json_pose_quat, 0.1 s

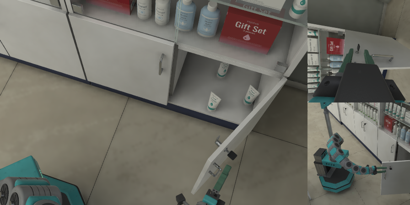R 693 -191 572, 83 52 -22, -14 -19 -97, 34. Camera 334 -356 1828, 19 35 -92, 90 -45 2
{"arm": {"position": [0.693, -0.191, 0.572], "rotation": [0.533, -0.697, 0.348, -0.328], "gripper": 0.034}}

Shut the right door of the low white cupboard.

{"arm": {"position": [0.686, -0.173, 0.572]}}
